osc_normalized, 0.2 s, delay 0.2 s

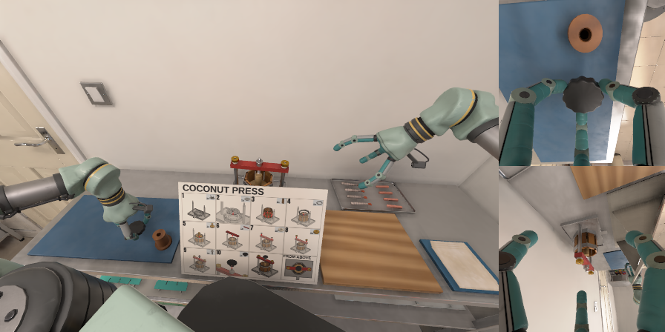R 629 -63 284, 0 56 -83, -86 42 28, 130, tips 0 -73 147, 63 36 147, -63 36 147. L 236 526 88, 0 0 -100, -65 -76 0, 49, tips 0 34 146, 27 -16 146, -28 -16 146. Base. Head 26 40. Camera 102 40 639, 69 33 -65, 44 -90 0

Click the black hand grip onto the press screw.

[0.000, 0.000, 0.000, 0.000, 0.000, 0.000, -0.82, 0.000, 0.000, 0.000, 0.000, 0.000, 0.000, 0.000, 0.000, 0.000, 0.087, -0.062, 0.302, 0.000, 0.000, 0.000, 0.51, 0.000, 0.000, 0.000, 0.000, 0.000, 0.000, 0.000, 0.000, 0.000, 0.000, 0.000, 0.000, 0.000, 0.000]
